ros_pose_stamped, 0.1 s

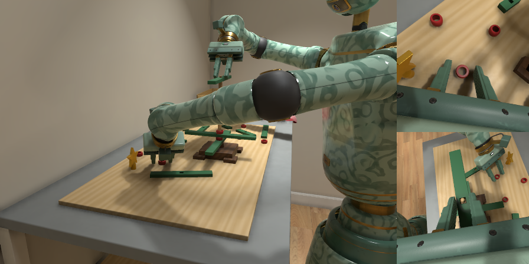R 498 -30 276, 12 66 -74, 98 -20 -1, 23. L 670 85 30, 23 -64 -74, -95 -32 -1, 40. Base. Camera 467 888 341, 11 -96 -26, -99 -11 0
right_pose: {position: {x: 0.4981, y: -0.0296, z: 0.2758}, orientation: {x: -0.722, y: -0.589, z: -0.276, w: 0.235}}
right_gripper: {position: 0.0231}
left_pose: {position: {x: 0.6697, y: 0.0846, z: 0.0298}, orientation: {x: 0.756, y: -0.545, z: 0.299, w: 0.206}}
left_gripper: {position: 0.0401}
base: {forward: 0.0000, left: 0.0000, turn_left: 0.000}

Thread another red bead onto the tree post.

right_pose: {position: {x: 0.4978, y: -0.0297, z: 0.2732}, orientation: {x: -0.723, y: -0.589, z: -0.276, w: 0.234}}
right_gripper: {position: 0.0005}
left_pose: {position: {x: 0.6696, y: 0.0848, z: 0.0298}, orientation: {x: 0.756, y: -0.545, z: 0.299, w: 0.206}}
base: {forward: 0.0000, left: -0.0001, turn_left: 0.000}
